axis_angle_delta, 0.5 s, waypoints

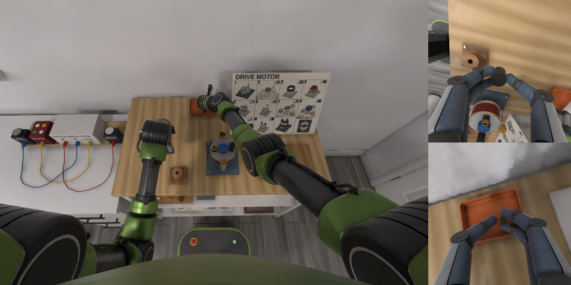R 762 38 915, 57 1 -82, -13 -99 -10, 4, tips 0 -13 146, 12 10 147, -12 7 145. L 480 185 1002, 0 0 -100, 98 18 0, 16, tips 0 17 144, 12 -15 146, -12 -16 146. Base. Head 0 62. Camera 99 1 1755, 47 0 -88, 0 -100 0

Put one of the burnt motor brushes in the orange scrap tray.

right position: 0.0 0.0 0.0; gripper: 2.2; thumb: 0.0 -0.8 0.0; index: 0.0 0.9 0.0; middle: 0.0 1.2 0.2
left position: 0.0 0.1 -0.1; rotation: 0.25 -0.18 0.95 0.9; gripper: 0.1; thumb: 0.0 -2.6 -1.2; index: 0.0 2.5 -1.3; middle: 0.0 2.5 -1.3
base: 0.0 0.0 0.0
head: 0.2 0.0
